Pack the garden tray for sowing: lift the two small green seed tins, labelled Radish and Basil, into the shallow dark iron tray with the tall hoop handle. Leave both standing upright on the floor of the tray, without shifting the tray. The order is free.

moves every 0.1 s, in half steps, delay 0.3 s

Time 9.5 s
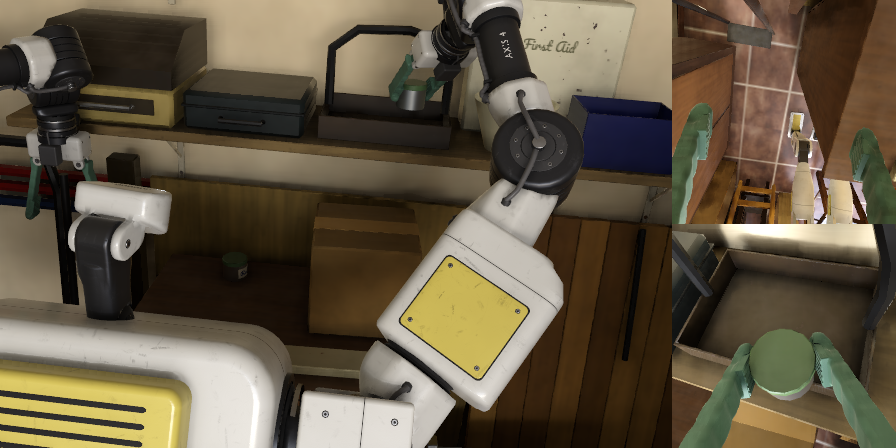C526 R540577551478567571596501529047e563567438 L383642530500600500600500490124e349565466

R500504509
hold
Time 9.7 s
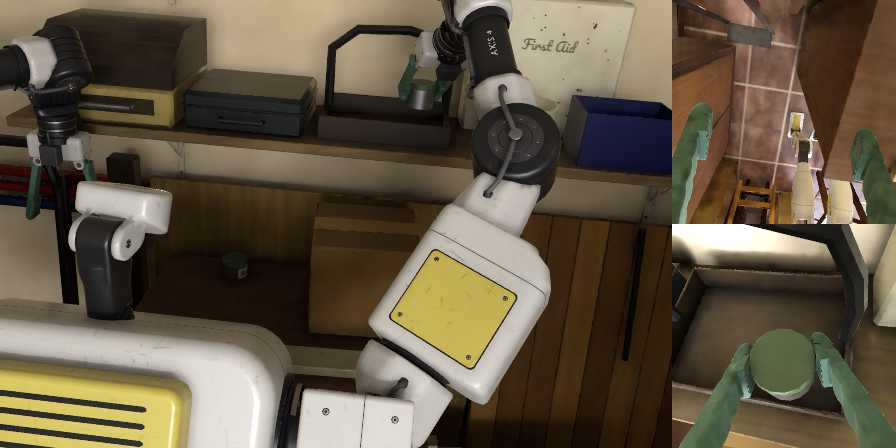C526 R544578558486567573598501519047e558567442 L383642530500600500599500490124e349565466

hold
R498516517
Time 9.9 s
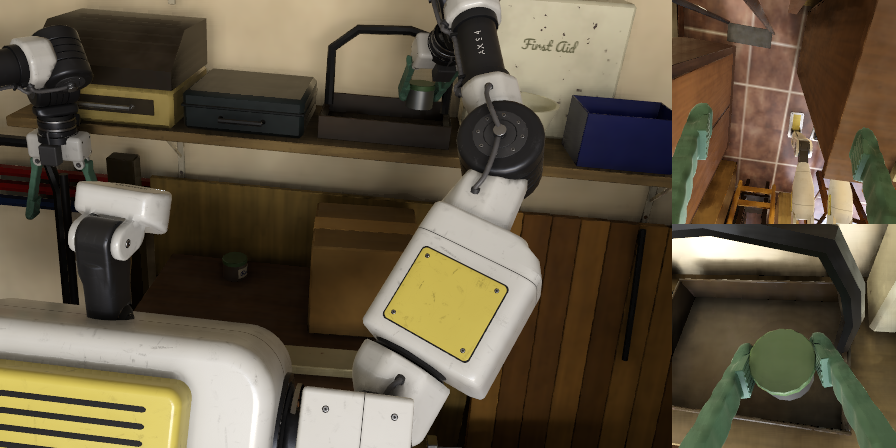C526 R545579561489567573599500514047e556567444 L383642530500600500599500490124e349565466

R495532533
R495544538
